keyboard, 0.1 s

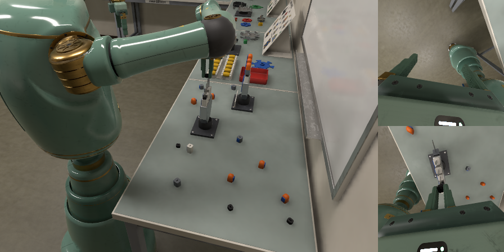R 66 449 888, 1 100 0, 97 -1 -25, 14. L -315 407 1273, 0 100 0, 42 0 -91, 110. Base. Camera 711, 0 61 79, 100 0 0

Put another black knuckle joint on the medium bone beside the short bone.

R> f6 x14
